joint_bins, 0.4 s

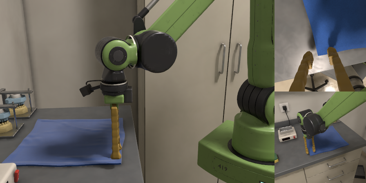R joints 29 7 132 0 89 19, 486 -242 43, 0 0 -100, -74 -67 0, 32. Torso joints 172. Camera 937 220 392, -73 -62 -28, -65 76 -1

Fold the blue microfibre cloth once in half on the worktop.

128 129 130 128 128 128 85 128
